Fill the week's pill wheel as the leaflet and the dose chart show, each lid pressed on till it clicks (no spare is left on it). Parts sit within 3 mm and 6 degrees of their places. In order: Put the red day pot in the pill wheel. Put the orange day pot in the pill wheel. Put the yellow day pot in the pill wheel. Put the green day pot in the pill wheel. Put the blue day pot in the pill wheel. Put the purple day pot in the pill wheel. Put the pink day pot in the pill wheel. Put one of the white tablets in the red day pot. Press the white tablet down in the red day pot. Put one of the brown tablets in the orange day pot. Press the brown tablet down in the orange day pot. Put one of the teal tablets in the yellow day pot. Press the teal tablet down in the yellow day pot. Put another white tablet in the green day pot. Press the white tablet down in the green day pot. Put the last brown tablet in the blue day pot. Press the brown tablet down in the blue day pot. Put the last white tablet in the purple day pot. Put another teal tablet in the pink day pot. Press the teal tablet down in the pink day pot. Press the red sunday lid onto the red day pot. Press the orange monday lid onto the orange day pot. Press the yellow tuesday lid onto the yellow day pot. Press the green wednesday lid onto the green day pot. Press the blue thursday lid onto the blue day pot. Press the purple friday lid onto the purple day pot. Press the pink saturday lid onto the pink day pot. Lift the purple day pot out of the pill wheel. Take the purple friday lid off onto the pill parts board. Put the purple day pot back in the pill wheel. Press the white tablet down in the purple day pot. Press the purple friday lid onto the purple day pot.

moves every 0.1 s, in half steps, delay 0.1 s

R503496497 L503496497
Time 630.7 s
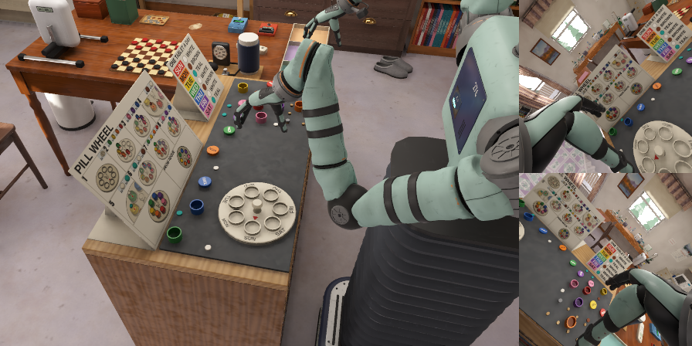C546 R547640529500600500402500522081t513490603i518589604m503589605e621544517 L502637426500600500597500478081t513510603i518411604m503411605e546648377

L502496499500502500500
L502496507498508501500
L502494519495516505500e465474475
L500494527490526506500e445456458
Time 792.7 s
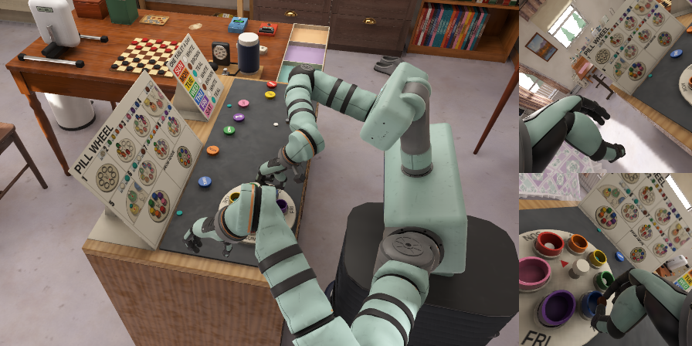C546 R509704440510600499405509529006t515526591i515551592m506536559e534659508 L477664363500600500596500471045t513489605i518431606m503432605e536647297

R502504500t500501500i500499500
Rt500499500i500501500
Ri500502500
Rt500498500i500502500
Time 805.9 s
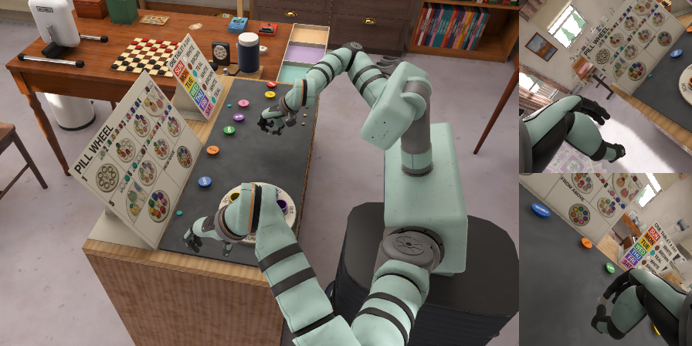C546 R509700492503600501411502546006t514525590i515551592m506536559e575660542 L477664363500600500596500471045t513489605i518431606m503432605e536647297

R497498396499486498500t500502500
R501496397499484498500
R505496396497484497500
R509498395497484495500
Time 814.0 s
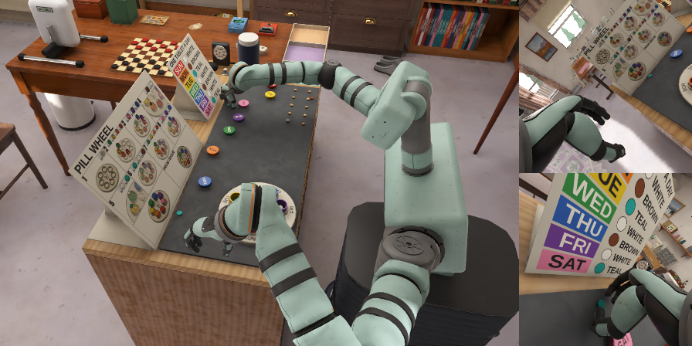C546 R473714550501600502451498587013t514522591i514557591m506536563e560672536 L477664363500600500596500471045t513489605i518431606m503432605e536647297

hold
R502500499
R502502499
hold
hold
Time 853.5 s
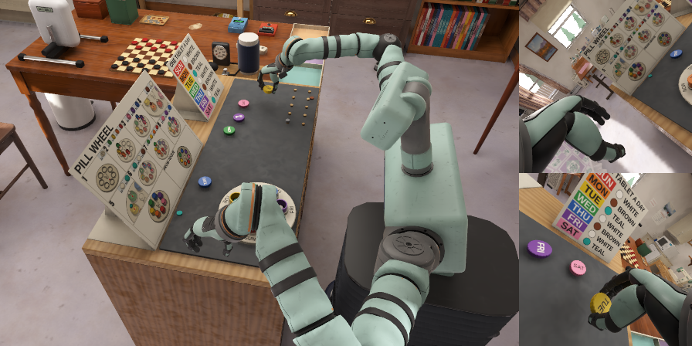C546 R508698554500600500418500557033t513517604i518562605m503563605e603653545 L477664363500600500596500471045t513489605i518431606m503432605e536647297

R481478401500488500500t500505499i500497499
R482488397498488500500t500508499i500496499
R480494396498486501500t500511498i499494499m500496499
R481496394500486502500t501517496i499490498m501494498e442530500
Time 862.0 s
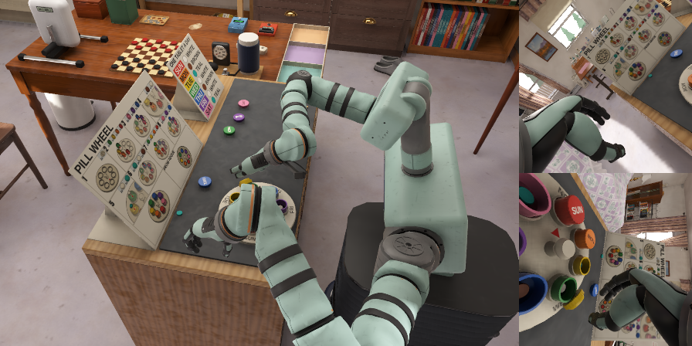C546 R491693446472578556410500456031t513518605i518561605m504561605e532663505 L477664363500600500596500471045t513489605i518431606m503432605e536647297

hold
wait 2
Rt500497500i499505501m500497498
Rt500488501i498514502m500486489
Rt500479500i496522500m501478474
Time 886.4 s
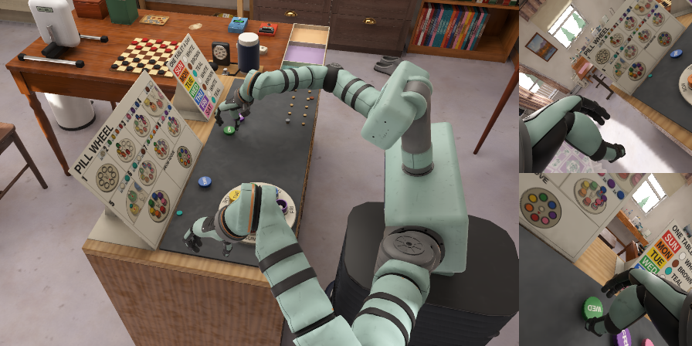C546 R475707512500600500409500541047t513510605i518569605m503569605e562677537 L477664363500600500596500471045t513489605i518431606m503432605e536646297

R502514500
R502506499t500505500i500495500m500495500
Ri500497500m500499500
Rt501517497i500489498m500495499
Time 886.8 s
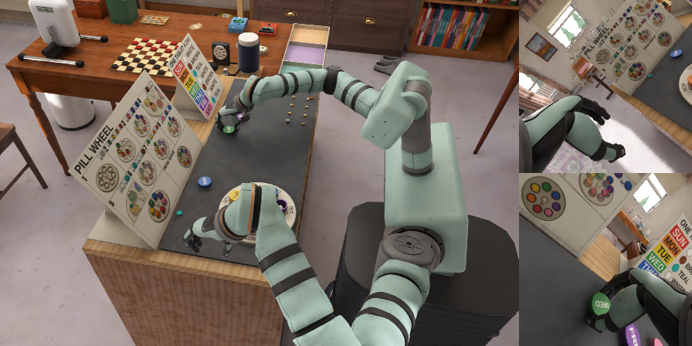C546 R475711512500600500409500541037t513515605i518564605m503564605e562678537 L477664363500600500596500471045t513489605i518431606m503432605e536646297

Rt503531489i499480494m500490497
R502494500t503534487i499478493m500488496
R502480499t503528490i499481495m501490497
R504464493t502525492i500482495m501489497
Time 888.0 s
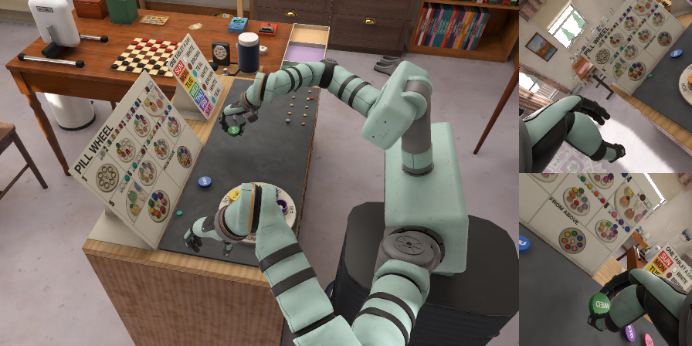C546 R481696491500600500409500540034t513516605i518562605m503563605e555669532 L477664363500600500596500471045t513489605i518431606m503432605e536646297

R531496400498498500500t501513498i500493499m500496499
R531496400498496500500t501519496i499489498m500494499
R530496402i499488497
R530498404500496500500t501516497i499490498
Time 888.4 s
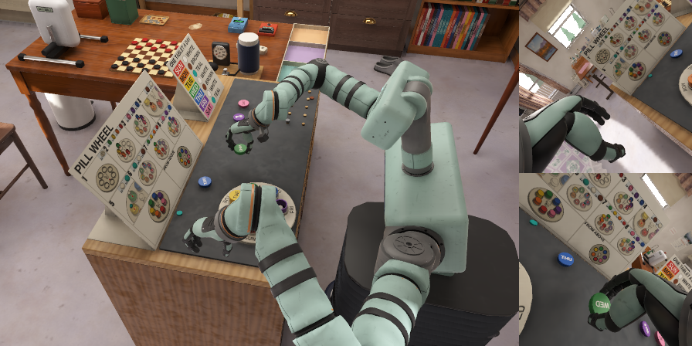C546 R487695469500600500408500538033t513517605i518562605m503563605e545664524 L477664363500600500596500471045t513489605i518431606m503432605e536646297

R528500410t501513497i500491498e455486441
R524504419t501512498i500493499m501495499
R520508435498498500500t501510498i500494499m501496499
R516510450t501509498i499495499
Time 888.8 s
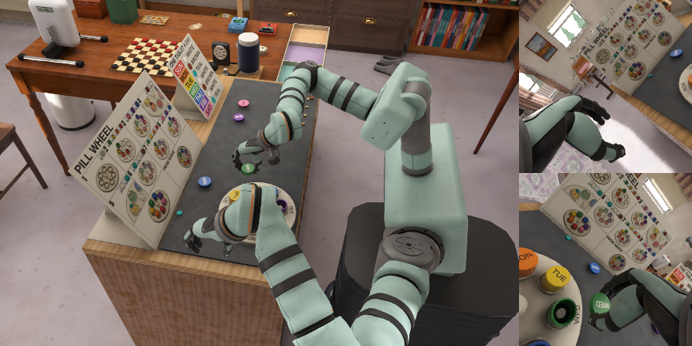C546 R493696449500600501407499537033t513517605i518562605m503562605e536659511 L477664363500600500596500471045t513489605i518431606m503432605e536647297

R513510470t500508499m500497499
R508510485t500507499i499496499
R504506493t500510498i500494499m500496499
R502502499t501513498i500493499
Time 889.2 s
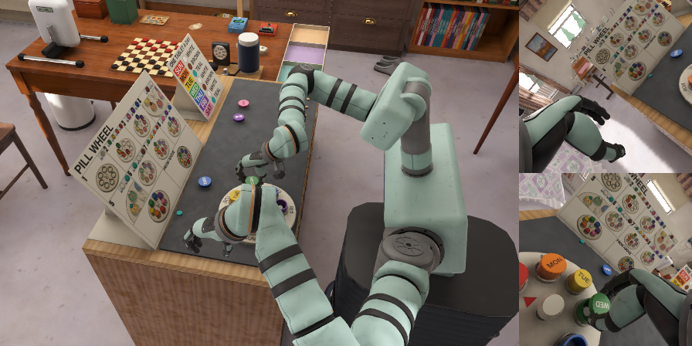C546 R495699441500600500407500536034t513516605i518562605m503562605e533658505 L477664363500600500596500471045t513489605i518431606m503432605e536647297

R504498501500498500500t501514497i500492499m500495499
hold
hold
Rt501511498i499493499
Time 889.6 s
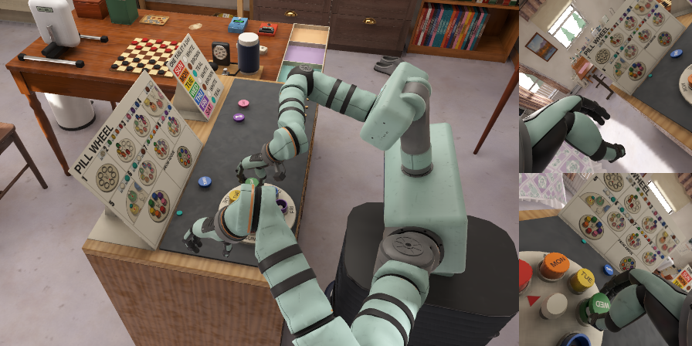C546 R495700440500600500406500535033t513517604i518562606m503563605e533658505 L477664363500600500596500471045t513489605i518431606m503432605e536647297

Rt500510499m501496499
Rt500509499i499494499
R501498502t500508499
Rt500507499i499496499m500497499
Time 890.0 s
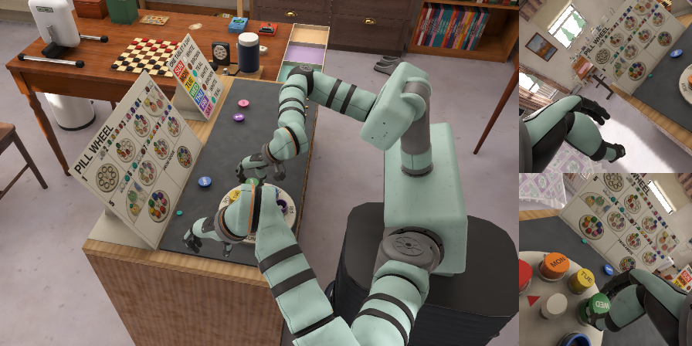C546 R495700440500600500406500535034t513516605i518562606m503563605e533658505 L477664363500600500596500471045t513489605i518431606m503432605e536647297

R503498503t500506499i500497499
Rt500505499m500498499
hold
Rt501509498i499495499m500497499
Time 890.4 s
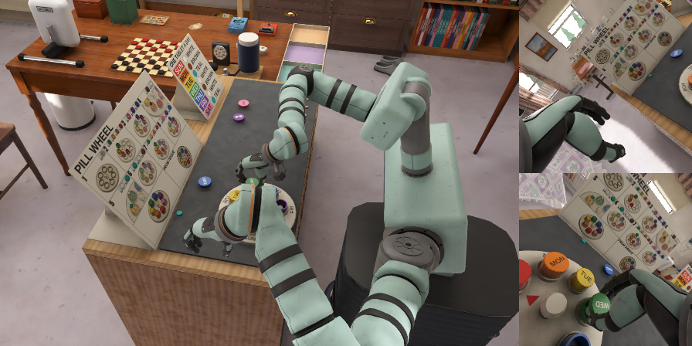C546 R495700441500600500406500535034t513516605i518562605m503563605e533659505 L477664363500600500596500471045t513489605i518431606m503432605e536647297

R501500502t501515497i499492499m500495499
R501508502t502519496i499489498m500493499
R501512502t501520495i500488497
R502510500t501518496
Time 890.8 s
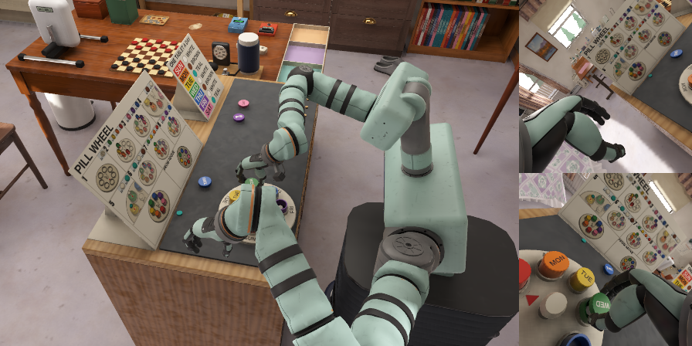C546 R495701441500600500406500535033t513517604i518562605m503563605e533659506 L477664363500600500596500471045t513489605i518431606m503432605e536647297

R502508500t501515497i499490498m501494498
R504508501t501513497i499492498
R504504501t501512498i499493499m501495499
Rt500511498i500494499m501496499
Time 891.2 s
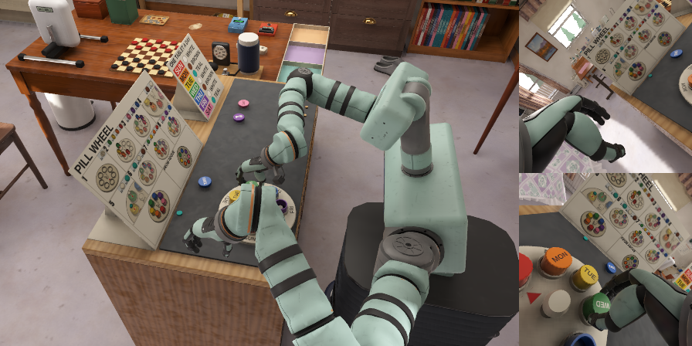C546 R495703441500600500406500535033t513517604i518562605m503562605e533661506 L477664363500600500596500471045t513489605i518431606m503432605e536647297

R501502502t501512498i500493499
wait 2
R502498500t500506499i499496499m500498499
R502496500t499500500i499500500m499500500
R501496502t500499500i500501500m500501500
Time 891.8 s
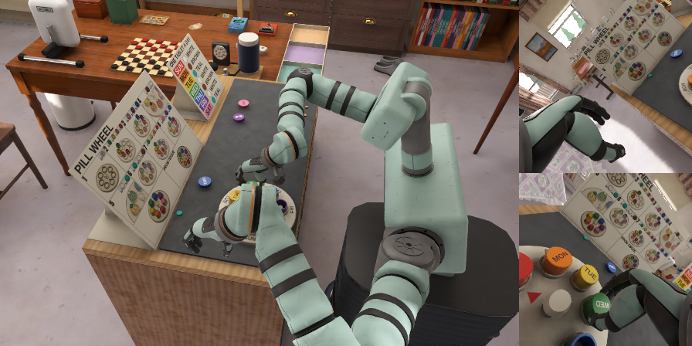C546 R495703441500600500406500535034t513516605i518562605m504563605e533661506 L477664363500600500596500471045t513489605i518431606m503432605e536647297

R501494502t500499500i500502500m500502500
R501492502t500498500i500503500m501503500
R501488502t500498500i500503500m500503500
R497482503t500494500i500505500m500504500e500506500
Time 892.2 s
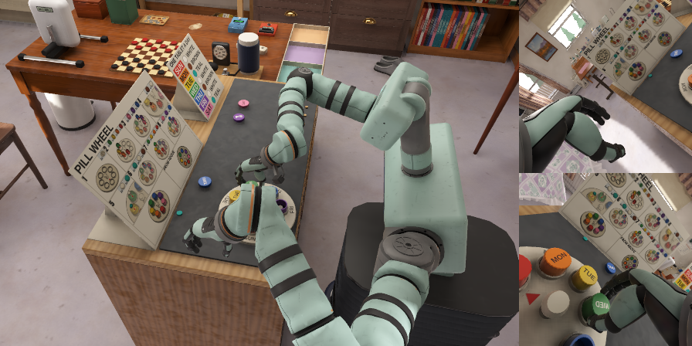C546 R495703441500600500406500535039t513514605i518564605m504565605e533661506 L477664363500600500596500471045t513489605i518431606m503432605e536647297

R488476505500498500500t500496500
R475472510500492500500
R461470515500490500500m500501500
R443472521500486500500m500501500
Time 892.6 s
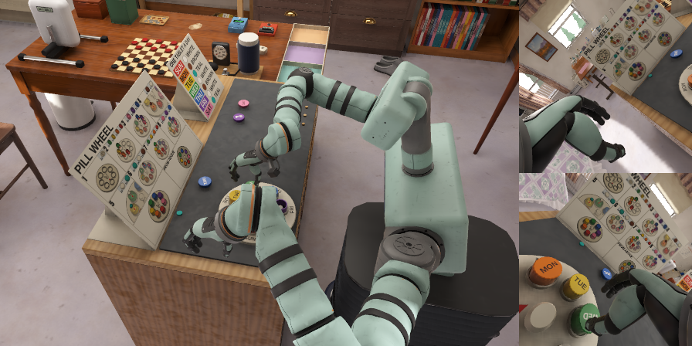C546 R490698443501600500405500532046t513510605i518569605m503568605e533661506 L477664363500600500596500471045t513489605i518431606m503432605e536647297

R430478526500484502500
R423492528500482502500
R421508528500480502500
R429524528500482502500
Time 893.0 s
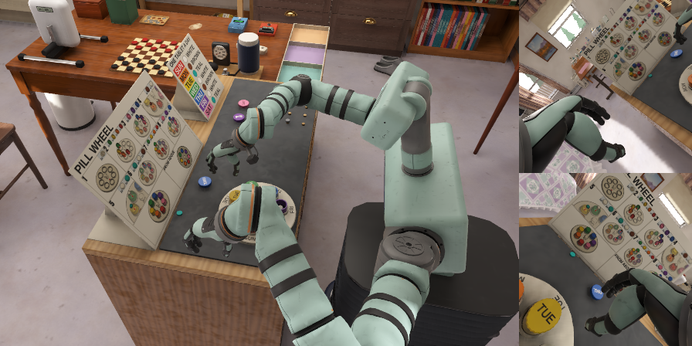C546 R474695448501600500402501519047t513509605i518569605m503569605e533667507 L477664363500600500596500471045t513489605i518431606m503432605e536647297

R443536523500486502500
R457538516501490502500
R470532511501492504500
R486520507499496504500
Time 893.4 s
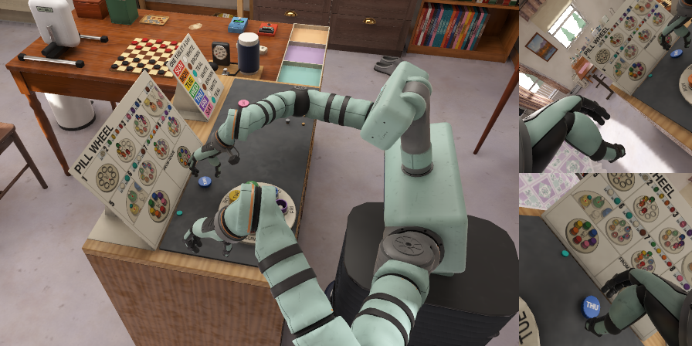C546 R462703452501600501400501510047t513509605i518569605m503569605e532676505 L477664363500600500596500471045t513489605i518431606m503432605e536647297

R498512501
Re499514496
hold
hold
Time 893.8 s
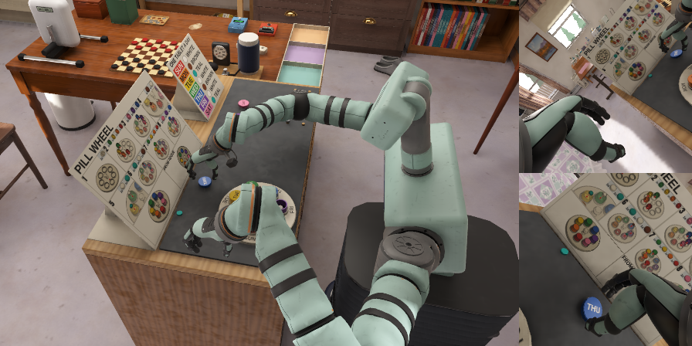C546 R460705452500600500400500508047t513509605i518569605m503569605e532679505 L477664363500600500596500471045t513489605i518431606m503432605e536647297

hold
R503510503
R503524503t500503500i500497500m500498500
R502522500t500505500i500495500m500495500
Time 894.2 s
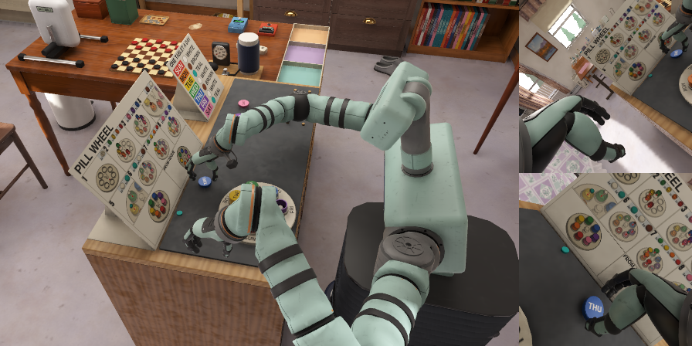C546 R460707453500600500400500509047t513509605i518569605m503569605e532681505 L477664363500600500596500471045t513489605i518431606m503432605e536647297

R502514500t500505500i500495500
R504506501t500505500i500495500m500495500
R504500501t500504500i500496500m500496500
Rt500508499i500495500
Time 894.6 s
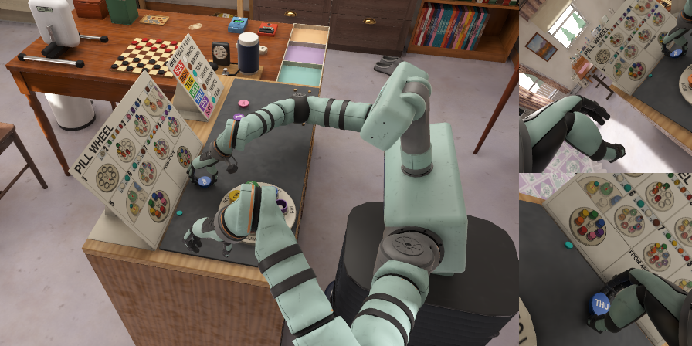C546 R460711452500600500400500509037t513514605i518563605m503564605e533683505 L477664363500600500596500471045t513489605i518431606m503432605e536647297

Rt502524494i499485497m500493498
R504494501t504536486i499477492m500489496
R506478501500498500500t503532488i499479493
R508462500500496500500t502528491i499481494m501489497
R522452495500494500500t501522494i500484496m501491498
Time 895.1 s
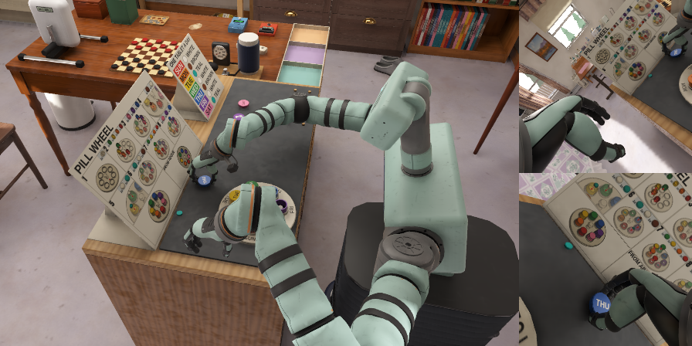C546 R460709452500600500400500508032t513518604i518562605m503562605e532682505 L476664363500600500596500471045t513489605i518431606m503432605e536647297

R535448490500488500500t501517496i500488498m501493499
R553452486500482500500t501513497i500491498m500495499
R568458482500476498500t500509498i499493499m500496499
R581468479500470498500t500507499i499494499m500497499
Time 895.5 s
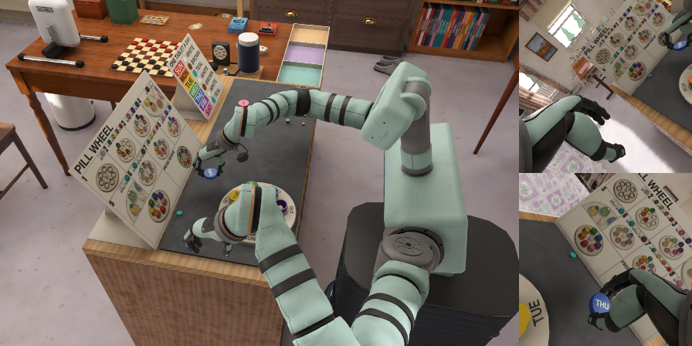C546 R469698450499600500400499497033t513517604i518562605m503563605e534676510 L477664363500600500596500471045t513489605i518431606m503432605e536647297

R593478475499466498500t500505499i500496499
R599488473499464498500t501507499i500495499
R599496473500464498500t501510498i500494499m500496499
R593502473500466498500t501514497i500492498m500495499e516514520
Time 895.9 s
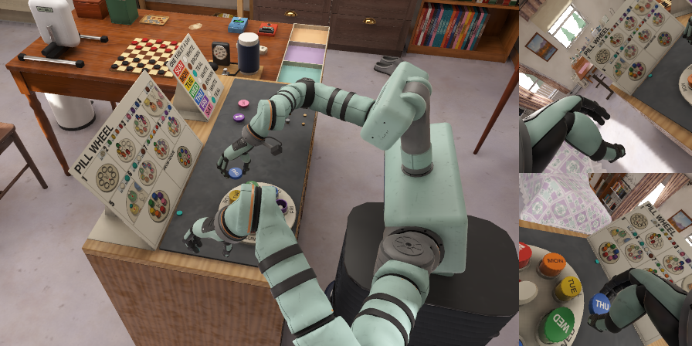C546 R487695445499600500403499475034t513515604i518561605m503562605e538675515 L477664363500600500596500471045t513489605i518431606m503432605e536647297

R582506477499470498500t501517497i499490498m500494499e511518513
R568510482499476498500t501518497i499489498e510518511
R553514486499480498500
R535514490500486498500t501516497i500490498
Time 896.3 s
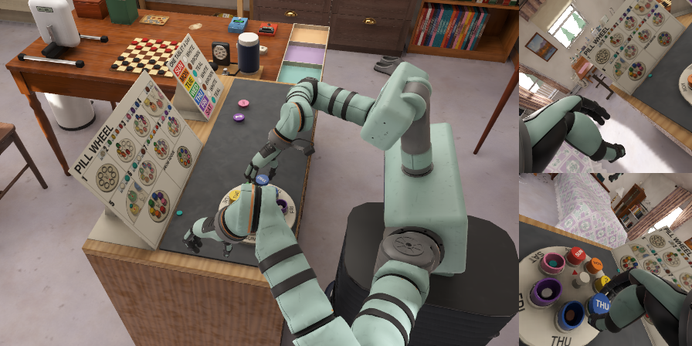C546 R504696440499600500411499454033t513516604i518561605m503562605e541677519 L477664363500600500596500471045t513489605i518431606m503432605e536647297

R522512495500492498500t501512498i500492499m501495499
R511508497t501509498i500494499m501496499
Rt500507499i500495499m500497499
R502500500t500505499i500496499m500498499
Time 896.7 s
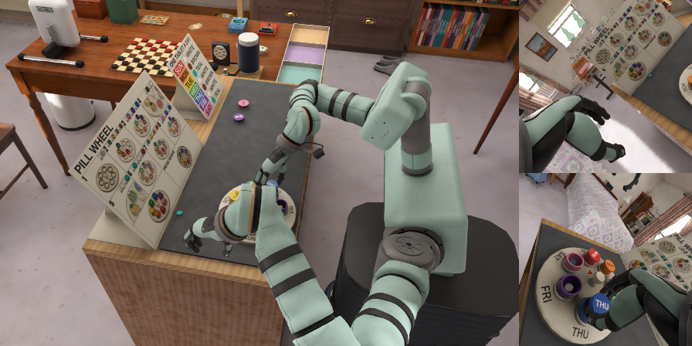C546 R509699438500600500415500448033t513516605i518562606m504562605e541680519 L477664363500600500596500471045t513489605i518431606m503432605e536647297

Rt500505499i499497499
hold
Rt501510498i499494499m500497499
Rt501515497i500491498m500495499
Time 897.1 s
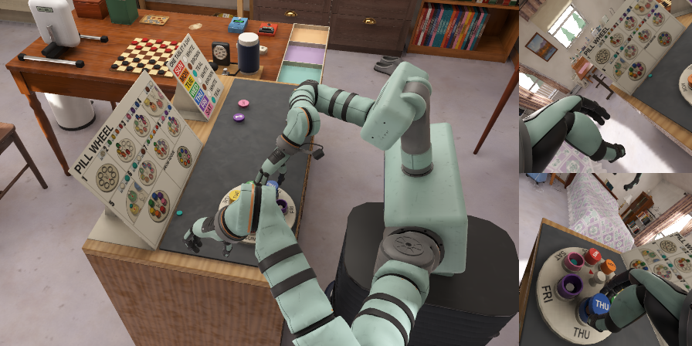C546 R509700438500600500415500448035t513515605i518562605m503562605e541680519 L477664363500600500596500471045t513489605i518431606m503432605e536647297

R502504500t501521495i500487497m500493498
R502512500
R502512500t501519496
R502510500t501518496i499489498
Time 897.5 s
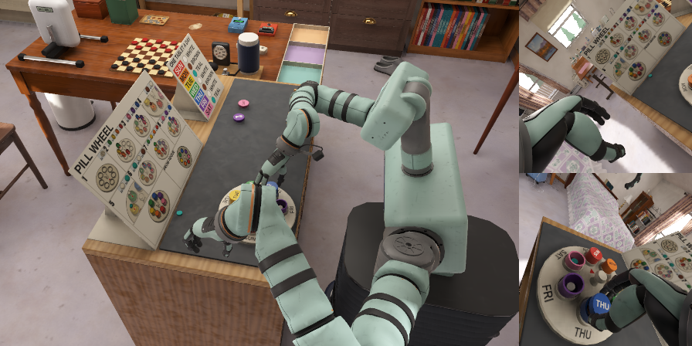C546 R509701438500600500415500448033t513517604i518561605m503562605e542681519 L477664363500600500596500471045t513489605i518431606m503432605e536647297

R502508500t502516497i499490498m501494499
R504506501t501515497i499491498
Rt501513497i500492498m500495499
Rt501512498i500492499
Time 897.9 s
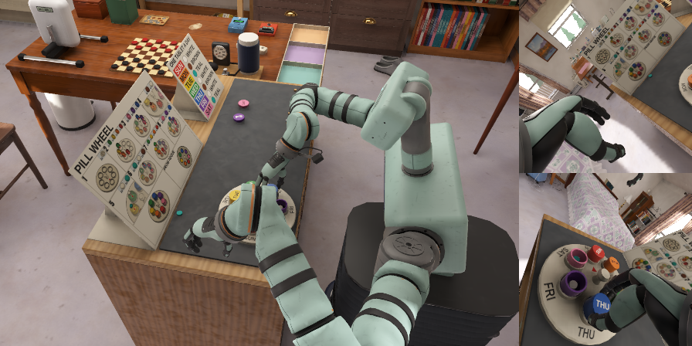C546 R509704438500600500415500448033t513516604i518561605m504562605e542683519 L477664363500600500596500471045t513489605i518431606m503432605e536647297

Rt501510498i500494499m500496499
Rt501513498i499492499m501495499
Rt501510498i500494499m500496499
R502500500t500503500i500498500m500499500
R502496500t500499500i500501500m499500500
Rt500499500m500501500
R501494502t500498500i500502500m500502500
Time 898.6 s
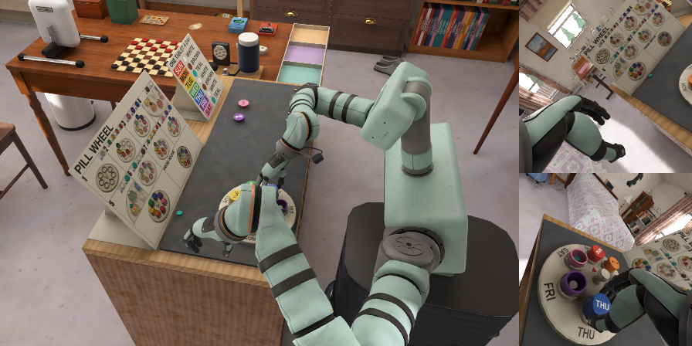C546 R509703438500600500415500448036t512515605i518562605m503563605e542683519 L477664363500600500596500471045t513489605i518431606m503432605e536647297

R501492502t500498500i500503500m500503500
R504490501t500495500i500506500m500506500
R503486503m500505500
R501482506500502500500
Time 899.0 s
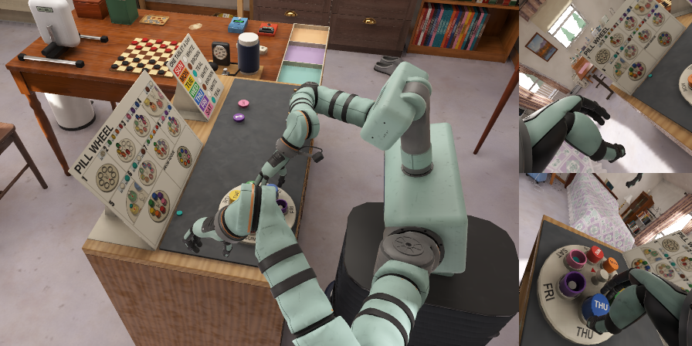C546 R509702438500600500415500448043t512511605i518566605m503567605e542682520 L477664363500600500596500471045t513489605i518431606m503432605e536647297

R496480517500506500500
R494478533500510500500
R490480551500516500500e526494527
R484482566500520500500
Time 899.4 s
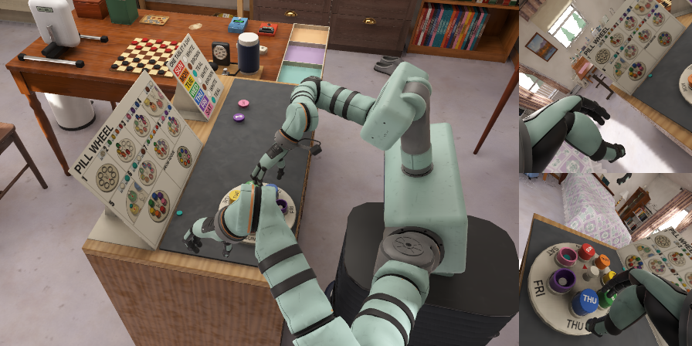C546 R508698444500600500412500453047t512509604i518569605m503569605e544678522 L477664363500600500596500471045t513489605i518431606m503432605e536647297

R479486584500524500500
R477492595500528500500
R473496602500532500500
R472496604502534500500e549500535
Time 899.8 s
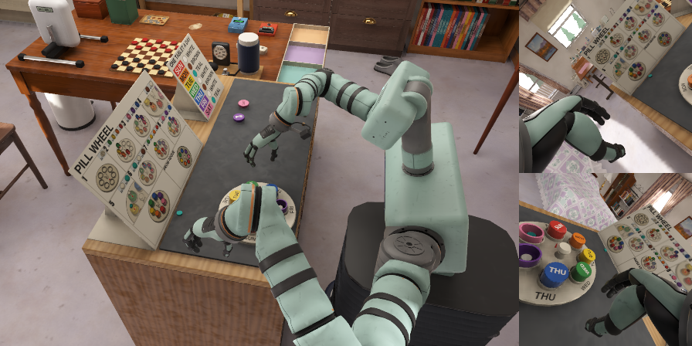C546 R502696462501600499404500471047t512509604i518569605m503569605e554677531 L477664363500600500596500471045t513489605i518431606m503432605e536646297

R472496604502532500500
R472498604502532500500
R472498604501532502500
R474498605501532502500
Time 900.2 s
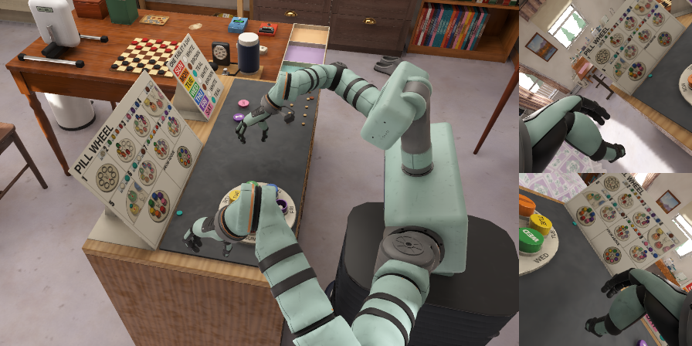C546 R495696486500600500400500496047t512509604i518569605m503569605e565675539 L477664363500600500596500471045t513489605i518431606m503432605e536647297

R474498607502534500500
R472498604500534500500
R473506601500532500500
R474512597502530500500
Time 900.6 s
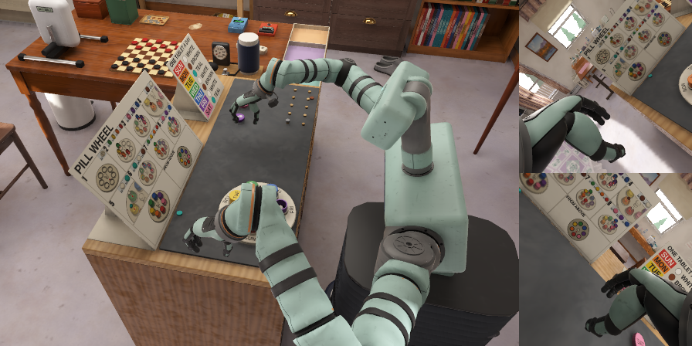C546 R489696509500600499402501521047t512509604i518569605m503569605e572674542 L477664363500600500596500471045t513489605i518431606m503432605e536647297

R478520583502526500500
R481528567502522500500
R488528550502516500500e495526497
R492526533501510502500
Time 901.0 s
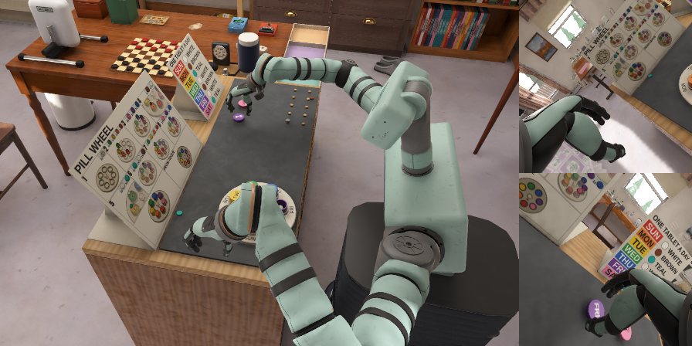C546 R484702526501600499408501538048t512509604i518569605m503569605e573675543 L477664363500600500596500471045t513489605i518431606m503432605e536647297

R496516517501506502500
R499508506
hold
hold
